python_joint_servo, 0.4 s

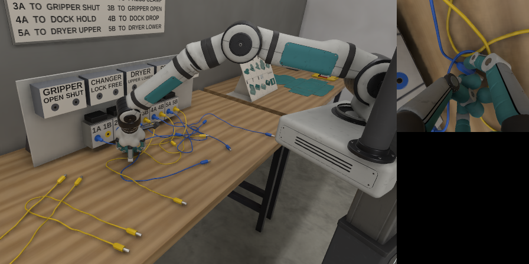R joints -45 75 58 -42 44 -44, 652 427 22, 45 -21 -87, -39 83 -40, 32, tips 0 29 99, 15 -5 147, 16 22 108, -9 13 147, 14 5 119. Torso joints 784. Base. Camera -252 791 593, 71 -54 -45, -57 -82 9
arm.servo_j([-0.785, 1.304, 1.009, -0.730, 0.776, -0.776])
arm.gripper.move(0.032)
arm.move_thumb(0.000, 0.029, 0.099)
arm.move_index(0.015, -0.005, 0.147)
arm.move_middle(0.016, 0.022, 0.108)
arm.move_ring(-0.009, 0.013, 0.147)
arm.move_little(0.014, 0.005, 0.119)
torso.move(0.784)
base.move(0.000, 0.000, 0.000)

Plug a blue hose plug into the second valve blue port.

arm.servo_j([-0.785, 1.325, 0.990, -0.731, 0.775, -0.777])
arm.move_thumb(0.000, 0.028, 0.100)
arm.move_index(0.017, -0.004, 0.147)
arm.move_ring(-0.009, 0.015, 0.147)
arm.move_little(0.016, 0.005, 0.116)
